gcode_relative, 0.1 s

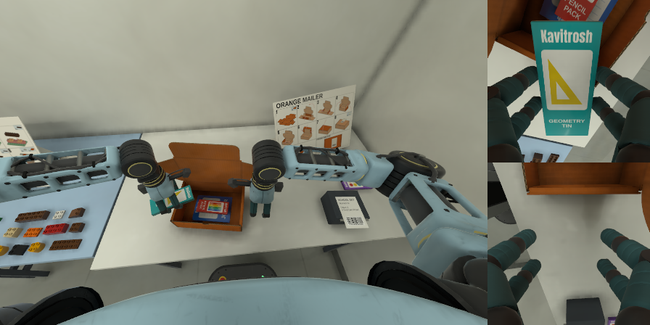R 329 -67 158, 0 1 -100, 99 -14 0, 64, tips 19 -40 131, 19 40 131, -19 40 131, -19 -40 131. L 365 218 142, 0 1 -100, -94 -35 0, 52, tips 19 32 131, 19 -36 131, -19 -36 131, -19 33 131. Base. Head -4 54. Camera 127 -4 653, 59 -4 -81, -7 -100 0

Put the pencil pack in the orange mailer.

T1 G91 G1 X8.5 Y-17.6 Z-3.3 A0.0 B0.0 C0.0 S64.0
T2 G91 G1 X0.0 Y-23.1 Z-2.2 A0.0 B0.0 C-6.2 S37.3
